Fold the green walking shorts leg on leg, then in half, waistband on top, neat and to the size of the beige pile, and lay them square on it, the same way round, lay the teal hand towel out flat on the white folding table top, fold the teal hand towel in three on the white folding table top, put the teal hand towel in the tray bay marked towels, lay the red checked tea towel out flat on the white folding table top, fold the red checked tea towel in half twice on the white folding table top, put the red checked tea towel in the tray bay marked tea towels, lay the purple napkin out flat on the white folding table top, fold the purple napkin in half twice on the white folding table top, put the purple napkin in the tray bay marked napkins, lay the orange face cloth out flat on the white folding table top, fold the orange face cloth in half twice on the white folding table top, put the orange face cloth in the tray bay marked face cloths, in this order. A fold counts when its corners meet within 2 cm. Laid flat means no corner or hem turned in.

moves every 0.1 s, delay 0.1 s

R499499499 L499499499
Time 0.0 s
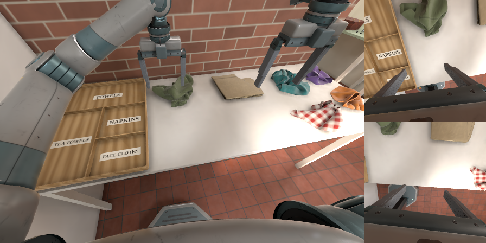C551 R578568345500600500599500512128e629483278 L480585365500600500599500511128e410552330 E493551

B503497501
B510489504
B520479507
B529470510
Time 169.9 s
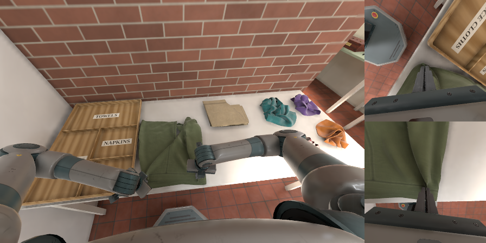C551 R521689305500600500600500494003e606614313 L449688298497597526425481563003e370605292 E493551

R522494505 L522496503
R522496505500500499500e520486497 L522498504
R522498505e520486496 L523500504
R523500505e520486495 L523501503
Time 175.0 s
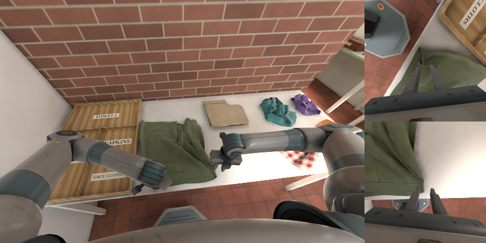C551 R545679310500600500600500494034e629597306 L471678302497597526425481563034e392608306 E493551

R497495507501499500504 L497495503500491498504
R495492513501498500500 L495492507500484496500
R493491516502498499500 L494491510501480495500
R493489519502498499500 L492489513501477494500
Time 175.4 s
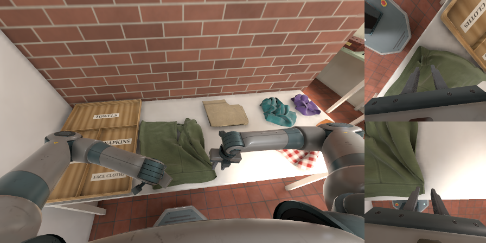C551 R545677313500600501600500495038e628597307 L470676303497597525419483555038e390608306 E493551

R493488519502498500500 L492488514501476494500
R493488520502498500500 L491487515500475494500
R493489520502498500500 L491487515500475494500
R493489520502497500500 L491487514500475494500
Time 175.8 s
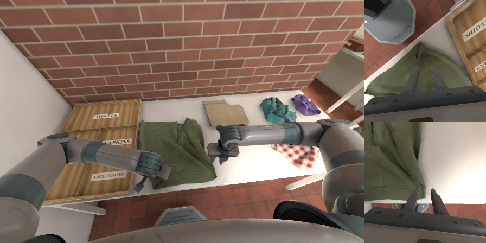C551 R543674319500600503600500497038e626595310 L468673308496597525406488532038e387609303 E493551

R493489519502497500500 L491488514501475494500
R493489519502498500500 L491488514501475494500
R493488520503498500504 L492489515501475494500
R492489521502498500500 L492489516501475494500
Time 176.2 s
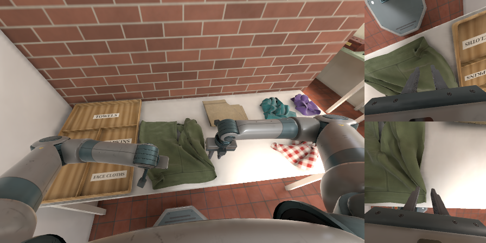C551 R541671326500600505600500500040e624593313 L465669313496597524400495506038e384609301 E493551

R492490521502497500500e492492512 L491490517500475494504
R492491521502497500500e492491512 L490490517500475494500
R493491521502498500500 L490490516500475494500
R494491520502498500500 L491490516501475494500e494504492
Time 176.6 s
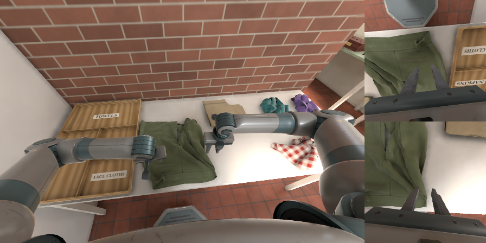C551 R538668333500600507600500503042e622590317 L462666319496597523403502475042e381609298 E493551

R493491520502498500500 L491490516501475494500e495505492
R493492521503498500500 L491491516501475494500
R492493522503497500500 L491492517500475494500
R492494522 L491493518500475494500
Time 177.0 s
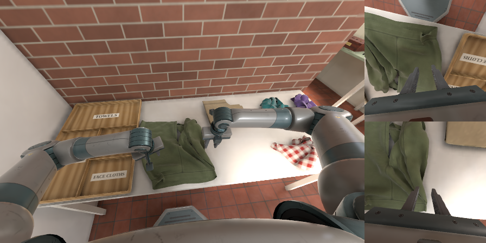C551 R536665340499600509600500506042e619589320 L459663324497597522414508450042e379610296 E493551

R493494521502497500504 L492494518500475494500
R493495521502498500500 L492495517501475494500
R493495521502497500500 L492495516501475494504
R491495522502498500500 L492496516501475494500
